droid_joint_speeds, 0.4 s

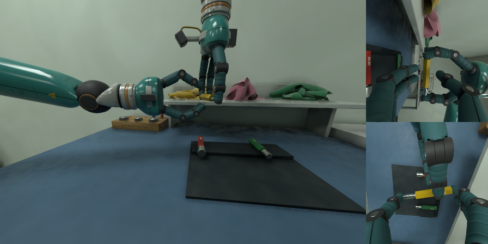R joints 122 22 -73 70 -80 95 -131, 486 98 1006, 0 0 -100, 90 44 0, 96, tips 0 -55 147, 12 53 148, -12 64 147. L joints 46 84 -46 125 -122 -15 15, 489 131 1000, 54 -84 0, 0 0 100, 34, tips 0 26 146, 12 -25 147, -12 -25 147. Torso joints 429. Base. Head 24 14. Camera 188 38 1014, 88 40 -25, 41 -91 0

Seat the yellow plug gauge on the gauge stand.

[0.00, 0.00, 0.00, 0.00, 0.00, 0.00, 0.00, 0.35, 0.000, 0.000, 0.000, 0.000, 0.000, 0.000, 0.000, 0.000, 0.000, 0.06, -0.13, 0.01, -0.04, 0.02, 0.12, -0.05, 0.73, 0.000, 0.000, 0.000, 0.000, 0.000, 0.000, 0.000, 0.000, 0.000, 0.000, 0.000, 0.000, 0.000, 0.00, 0.00]
